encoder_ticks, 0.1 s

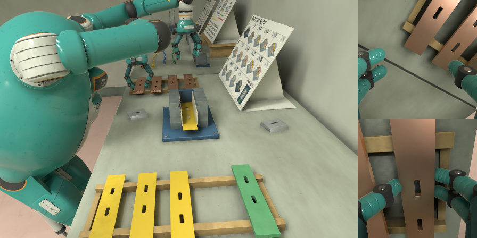R joints 121 0 -75 83 -89 89 115, 292 223 24, 0 0 -100, -99 12 0, 34, tips 0 -26 144, 12 25 146, -12 25 146. L joints 101 79 -59 99 -81 100 -112, 513 297 121, 0 0 -100, -92 -40 0, 74, tips 0 46 146, 12 -45 147, -12 -45 147. Torso joints 402. Base. Camera 305 -941 401, 11 90 -43, 99 -15 -5
3429,2047,1197,2992,1039,3057,3358,34,0,-26,144,12,25,146,-12,25,146,3195,2950,1380,3172,1129,3185,779,74,0,46,146,12,-45,147,-12,-45,147,402,0,0,2048

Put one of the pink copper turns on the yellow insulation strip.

3432,2048,1201,2994,1041,3059,3359,19,0,1,134,12,4,139,-12,5,139,3195,2950,1380,3173,1129,3185,780,75,0,46,146,12,-45,147,-12,-45,147,402,0,0,2048
